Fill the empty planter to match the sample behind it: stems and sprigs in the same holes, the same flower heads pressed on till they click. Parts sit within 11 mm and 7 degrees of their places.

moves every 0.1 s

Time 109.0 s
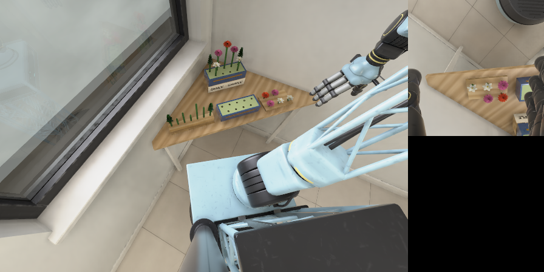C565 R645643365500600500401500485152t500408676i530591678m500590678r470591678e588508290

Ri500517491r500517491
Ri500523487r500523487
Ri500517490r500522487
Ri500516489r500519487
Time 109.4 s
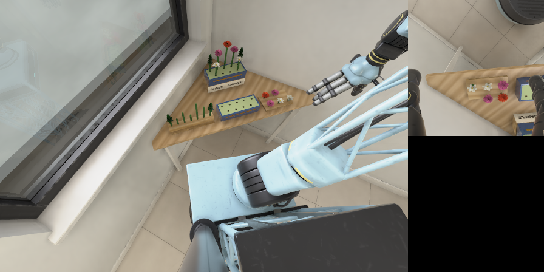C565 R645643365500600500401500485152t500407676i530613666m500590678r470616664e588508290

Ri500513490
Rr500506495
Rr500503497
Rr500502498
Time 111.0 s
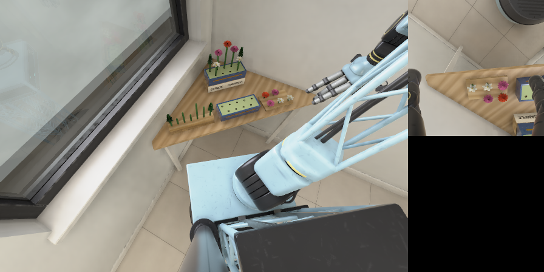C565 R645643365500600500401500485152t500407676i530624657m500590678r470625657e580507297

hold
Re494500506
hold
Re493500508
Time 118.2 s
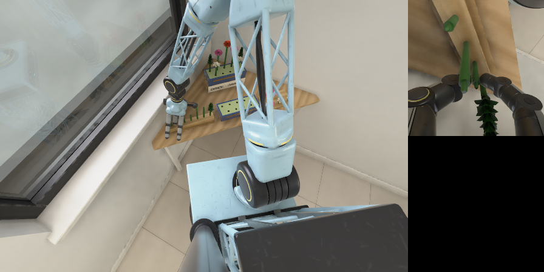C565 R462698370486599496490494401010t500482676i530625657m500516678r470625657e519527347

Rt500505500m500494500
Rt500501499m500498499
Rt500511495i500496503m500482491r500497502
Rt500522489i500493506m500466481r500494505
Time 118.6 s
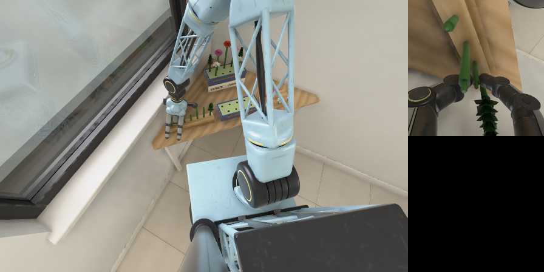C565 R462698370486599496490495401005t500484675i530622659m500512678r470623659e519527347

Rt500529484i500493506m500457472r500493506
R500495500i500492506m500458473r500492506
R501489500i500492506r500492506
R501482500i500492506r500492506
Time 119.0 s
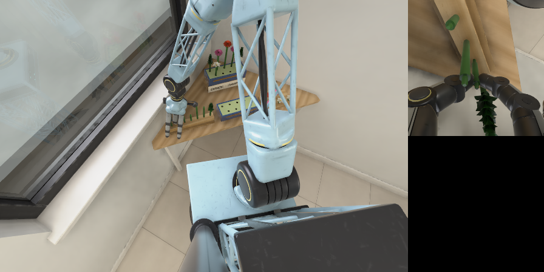C565 R462695370486599496490495401003t500486675i530613666m500512677r470613666e520526346

R501476499i500492505r500492505
R507466496500501500500i500492505r500492505
R516458492500503500500i500492505r500492505e524473463
R529460489500505500500i500492505r500492505
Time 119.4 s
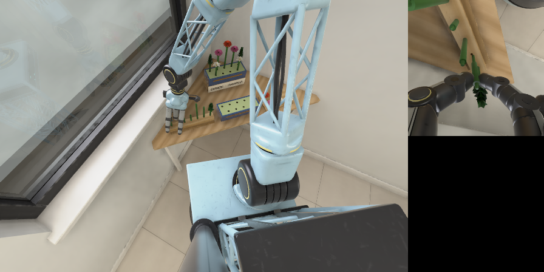C565 R465682368486599497488495401003t500486675i530605672m500512677r470605671e528517335

R538468488500506500500
R546476491499506500500
R549481495499506500500e525484465
R551486498499507500500e520487467
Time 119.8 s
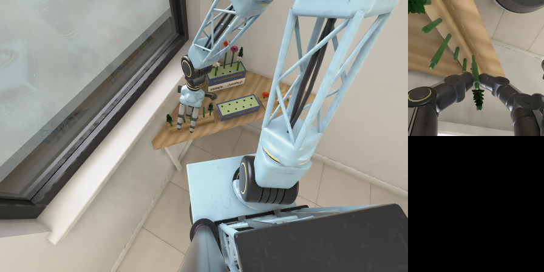C565 R483670364485599498480495402003t500486675i530599675m500512677r470599675e540508318

R552489501499507499500
R554491504499507499500
R554492507500508499500
R554494509500508499500
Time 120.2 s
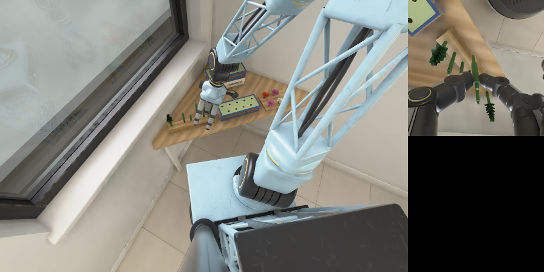C565 R508666366485599500468495406003t500486675i530599675m500512677r470599675e547504307

R553495511500508499500
R553497514500509500500
R553498516500509499500
R552500517500508499500
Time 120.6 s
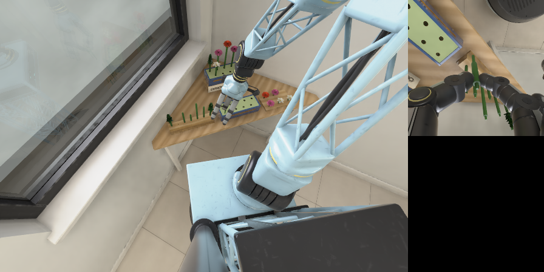C565 R530665371485599502456495410003t500486675i530599675m500512677r470599675e553503303

R550502520500508499500
R549504523500508499500
R549505524500508499500
R547507526500507499500
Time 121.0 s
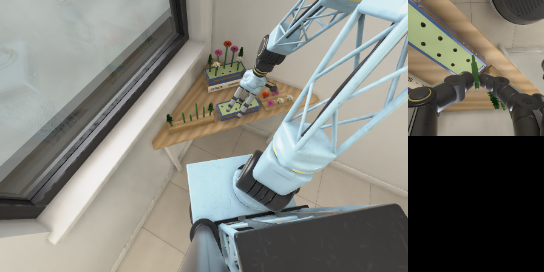C565 R551666381485599503446494416003t500486675i530599675m500512677r470599675e562505308

R545509528500507499500
R542514532500507499500
R538518534500507499500
R530523532501506499500
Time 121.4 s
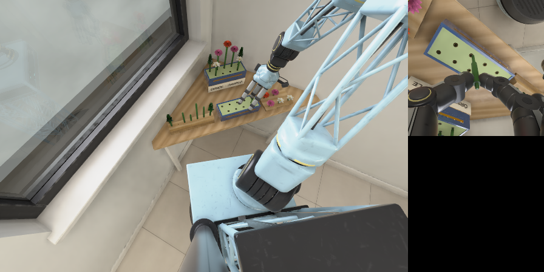C565 R569673394485599504438494422003t500486675i530599675m500512677r470599675e573512319

R522526529501504499500
R512525520501503499500
R504521511501502499500e503512521
R500513503
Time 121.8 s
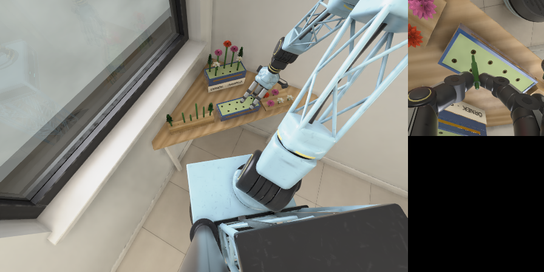C565 R573682400486599504435494424003t500486675i530599675m500512677r470599675e579519330

hold
hold
hold
hold
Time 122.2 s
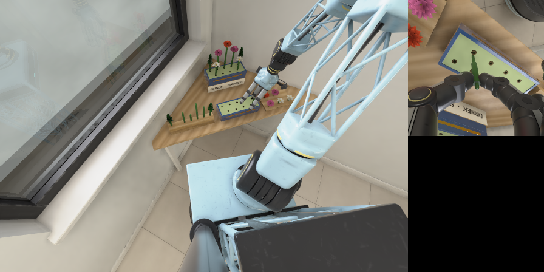C565 R573683401486599505435495424003t500486675i530599675m500512677r470599675e579519332

R500501500499500500500
R500503500498501501500
R500505501
R500506500499500501500
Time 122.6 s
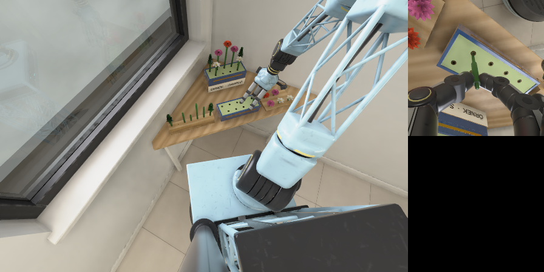C565 R573684401485599504435493425003t500486675i530599675m500512677r470599675e579520333

R500506500
R500506500
R500506500
R500505499
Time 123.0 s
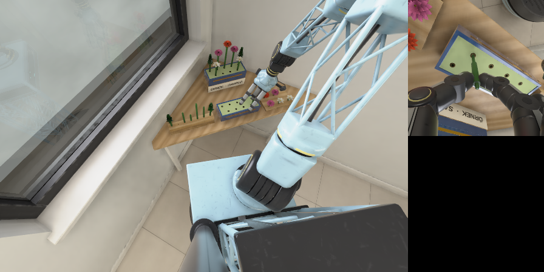C565 R573687401485599503435492425003t500486675i530599675m500512677r470599675e581522335

R500505500
R500506500
R500506500
R500506500
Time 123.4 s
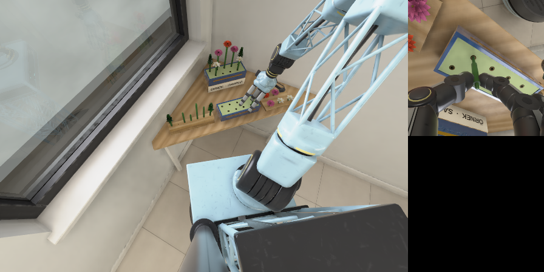C565 R574689401485599503435492425003t500486675i530599675m500512677r470599675e581523336

R500505500
R500506500
R500506500
R500506500t500516493m500474487
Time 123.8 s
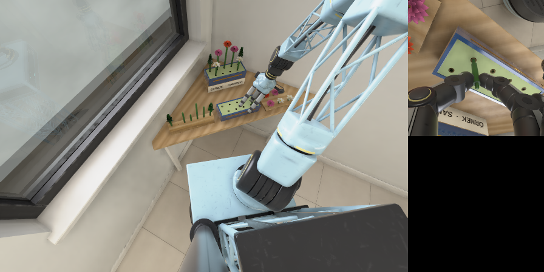C565 R574692401485599503435492425003t500486675i530599675m500512677r470599675e582525338

R500505500t500501499m500497499
R500505500t500499500m500501500
R500506500
R500505500t500500499
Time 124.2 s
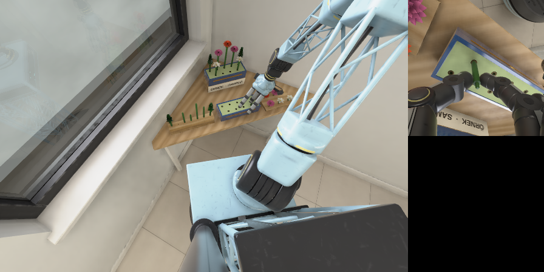C565 R573695401485599503435492425008t500484675i530599675m500515678r470599675e583526340

Rt500499500m500500499
Rt500496500m500503500
Rt500490500i500512492m500509500r500512492
Rt500490500i500519488m500509500r500515491
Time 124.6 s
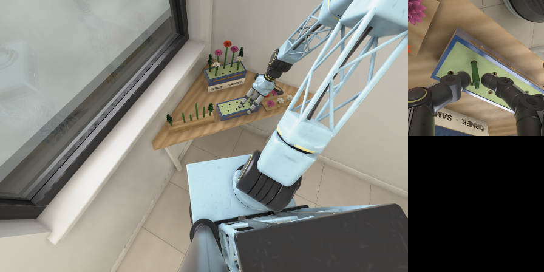C565 R574695401485599503435492425018t500478675i530605672m500520678r470605671e583527340

Rt500494501i500519487m500506500r500516489
Ri500514490r500514489
R500495500r500510491
R500489500r500508494
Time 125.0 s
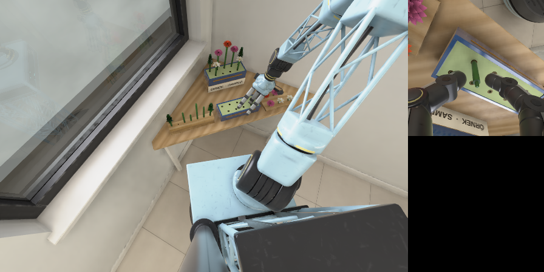C565 R574693401485599503435492425026t500474676i530620661m500523678r470621659e583526340

R499482499i500505496
R497478499i500505496
R489476497500499500500
R476478493499498500500
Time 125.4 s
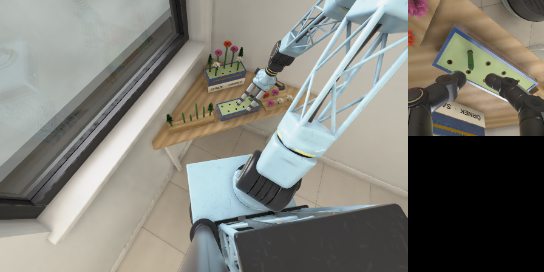C565 R570684400485599503435493424026t500474676i530623658m500523678r470624657e580521334

R463480490499498499500
R454482487498497499500i500502498e466484488
R451482486498496498500e465485487
R450483486499495498500e469487486
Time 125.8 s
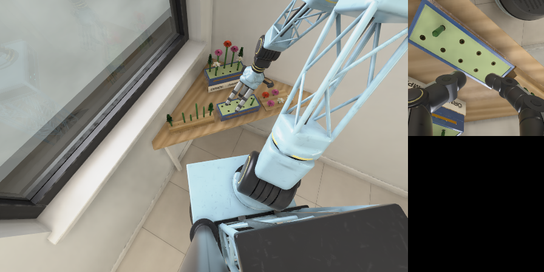C565 R554677395487599501438493422026t500474676i530623659m500523678r470624657e567514328

R450483486499496498500i500503497e471488486
R449484486498496499500e473490487
R449484486498495499500
R450485486498495498500
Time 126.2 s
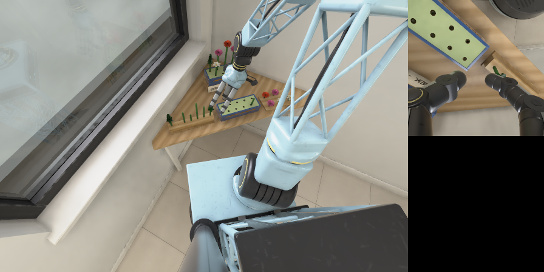C565 R532670390490599499443493418026t500474676i530622659m500523678r470624657e555510322

R450486486498495498500
R448487486498495499500
R448488486499495499500
R449489485499495498500
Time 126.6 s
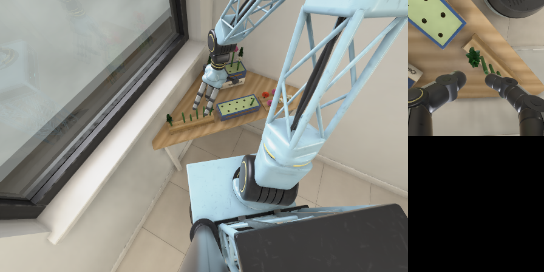C565 R511664384493600496449493414026t500474676i530622659m500523678r470624657e545507318

R448492485498496498500
R448495486499496499500
R451501487499496499500
R457508487499497499500
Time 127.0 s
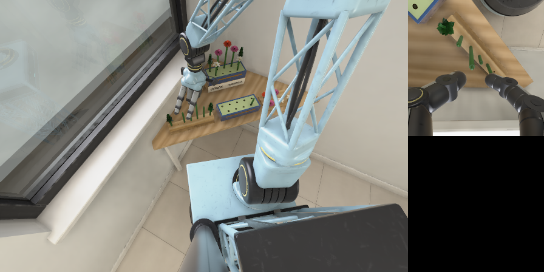C565 R487663377497600494455494411026t500474676i530622659m500523678r470624657e537508319

R470521491499498500500
R485533496
R495542499
R499545500
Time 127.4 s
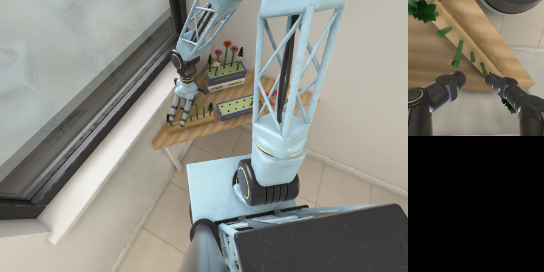C565 R480677376497600493456493411026t500474676i530622659m500523678r470624657e531514330

R501538500
R501528499
R501516499
hold
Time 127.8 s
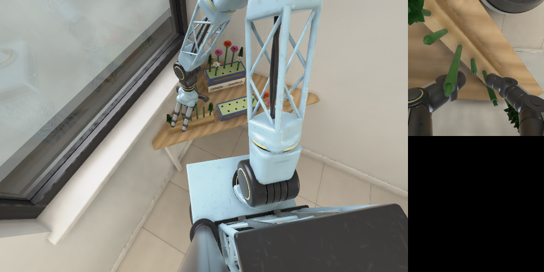C565 R481688375497600493456493411026t500474676i530622659m500523678r470624657e527520340

hold
hold
R500500501
hold
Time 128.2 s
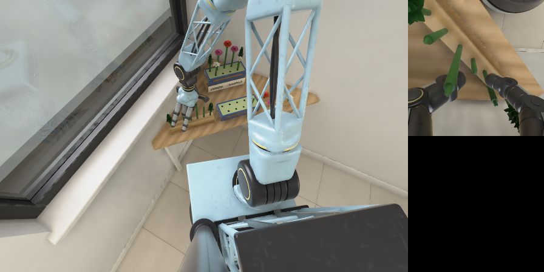C565 R481688376497600494456493411026t500474676i530622659m500523678r470624657e527520340

R500500501
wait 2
R500501500
R500506500
R500511500
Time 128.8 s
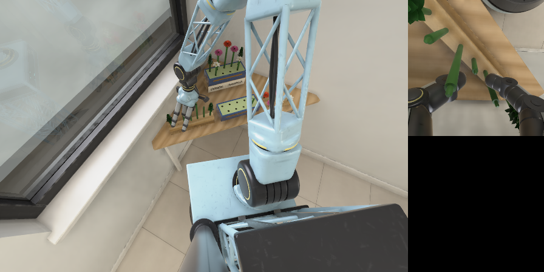C565 R481689376497600494456493411026t500474676i530622659m500523678r470624657e526521341

R500516499e489508509
R500518499t500502500i500502498m500499500
R500514500t500505500m500496500
R501509501t500505500
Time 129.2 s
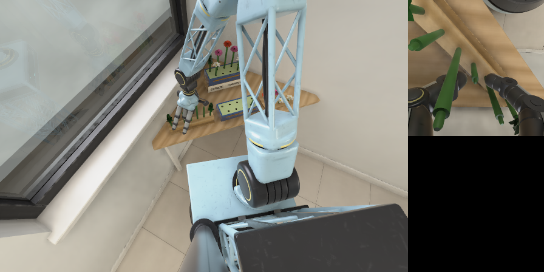C565 R481696376497600493456493411024t500476676i530622660m500522678r470624657e523524345

R500505500t500505500m500496500
Rt500505500m500496500
R500501500t500505500m500496500
Rt500505500m500496500
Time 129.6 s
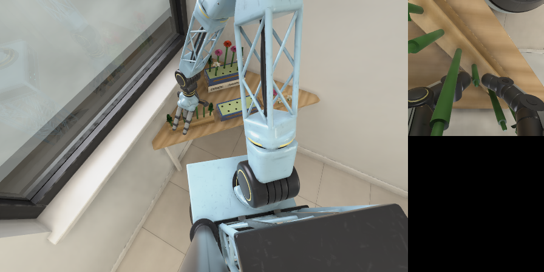C565 R481697376497600494456493411014t500481676i530621660m500518678r470624657e522525346

Rt500505500m500496500
Rt500505500m500496500
Rt500505498m500493497
Rt500515493i500500499m500476489r500497503
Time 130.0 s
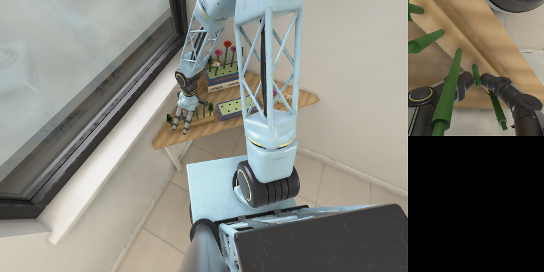C565 R481697376497600494456493411007t500485676i530621660m500515678r470624657e522525346

Rt500525486i500496503m500462477r500493506
Rt500528484i500493505m500458473r500493506
R500500499t500528484i500494504m500458473r500492506
R500500498t500527485i500497502r500492506
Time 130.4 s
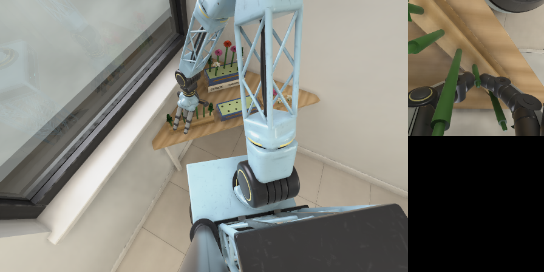C565 R481697376497600494456493411003t500487675i530609669m500514677r470617664e522525346

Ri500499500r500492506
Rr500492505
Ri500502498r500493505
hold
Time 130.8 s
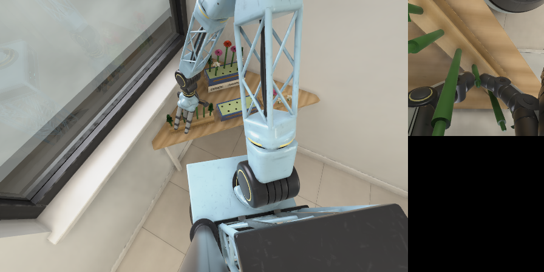C565 R481697375497600494456493411003t500487675i530603673m500514677r470607671e522525346

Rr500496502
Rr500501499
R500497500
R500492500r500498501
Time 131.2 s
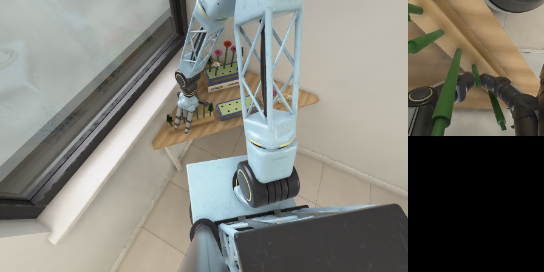C565 R481697375497600494456493411003t500487675i530602674m500514677r470605672e522525345

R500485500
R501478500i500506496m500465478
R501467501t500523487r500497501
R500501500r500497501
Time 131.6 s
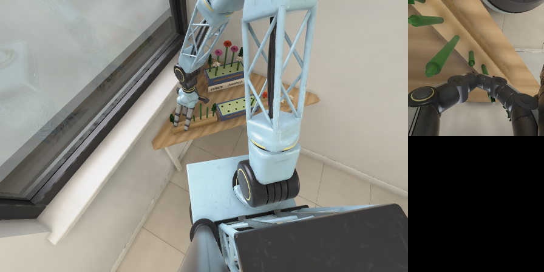C565 R481688375497600494456493411000t500491673i530602674m500507675r470602674e526519339

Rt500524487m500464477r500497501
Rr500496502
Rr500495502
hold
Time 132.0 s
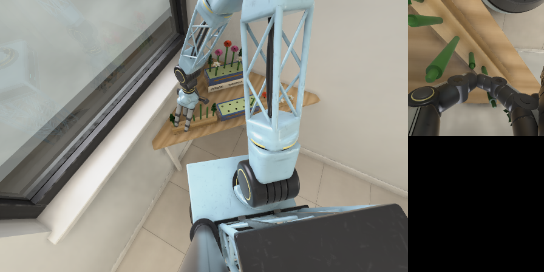C565 R480692376497600494456493411000t500491673i530603673m500507675r470597675e525522343

Rt500524486
Ri500505497
Rt500493502i500524482m500506503r500530481
R502498500500502500500t500490502i500522483m500510503
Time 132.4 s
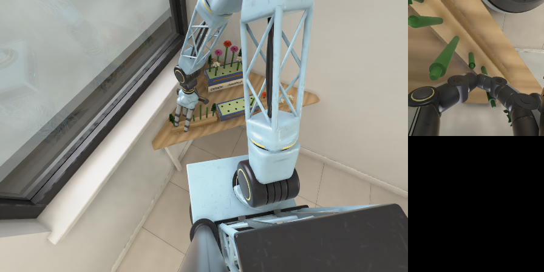C565 R480692375497600494456493411000t500490674i530609670m500508675r470602673e525522342

R505496500500505500500t500487502m500513503
R507494499500507500500t500487502i500505496m500513502
R507494499500508500500t500491501i500505496
R507494499500508500500i500503497m500504500
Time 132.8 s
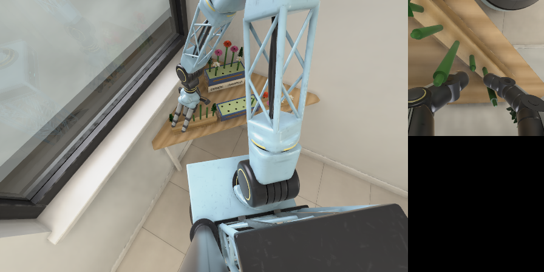C565 R483690375496600494448493415022t500477676i530623658m500522678r470624658e526520340

R507494499500508500500
R506496499500506500500
Ri500503497
hold
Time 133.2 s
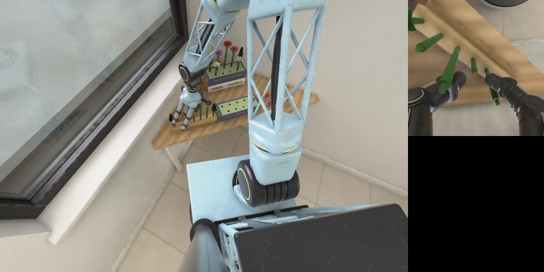C565 R485688375496600495441493420025t500474676i530622660m500523678r470624657e527518338

hold
R500505500
R500511501
R500516501
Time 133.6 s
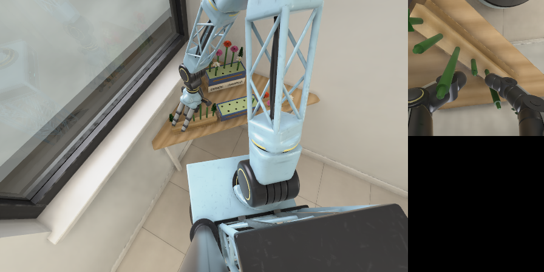C565 R485690375496600494441493420025t500474676i530622660m500523678r470624657e526520340

R500517500t500502500i500503497m500498500
R500514499t500506500m500495500
R500509500m500495500
R500505500t500506500i500503497m500495500
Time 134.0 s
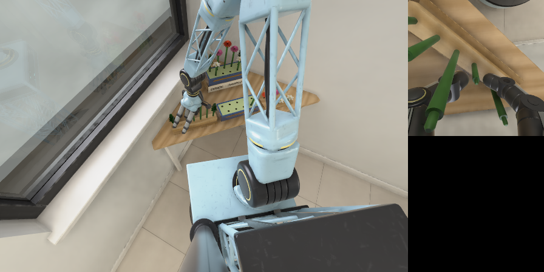C565 R485696375496600494441493420018t500478676i530621660m500519678r470624657e524523344

Rt500506500m500495500
R500501500t500506500m500495500
Rt500506500m500495500
Rt500506500m500494500
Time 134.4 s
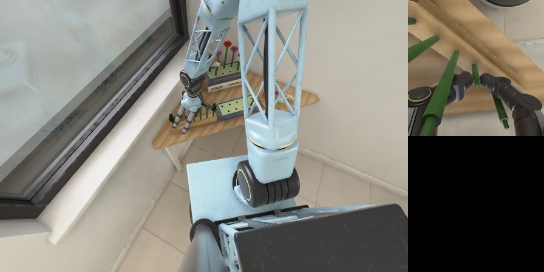C565 R485697375496600494441493420007t500484676i530621661m500515679r470624657e524524344

Rt500510495i500502498m500483492r500499501
Rt500520489i500499501m500467481r500495504
Rt500529483i500495504m500456470r500491507
R501499500i500493505m500458472r500492506
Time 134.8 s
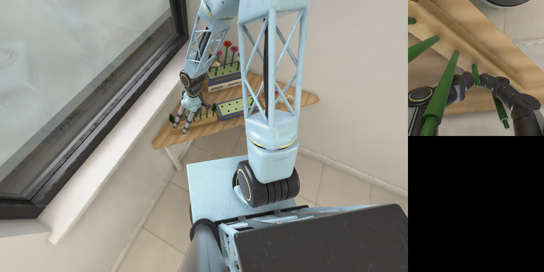C565 R485697375496600494441493420003t500486675i530619662m500513678r470621660e524524344

R501495500i500492506m500457472r500492506
R500490500i500492505r500492505
R500484500i500492505r500492505
R500477501i500494504r500492505
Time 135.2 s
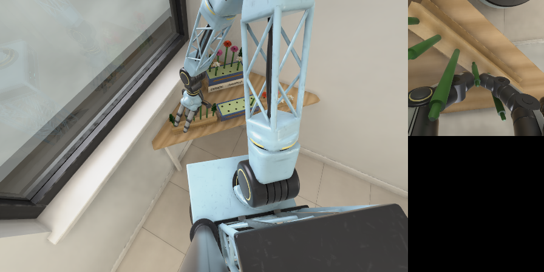C565 R485694375496600494441493420003t500487675i530609669m500513678r470610668e526521342

R501467505500499500500i500493504r500492505
R502459511500498500500r500492505e514482474
R506459521500498500500i500497502r500492504
R511463530500498500500i500497501
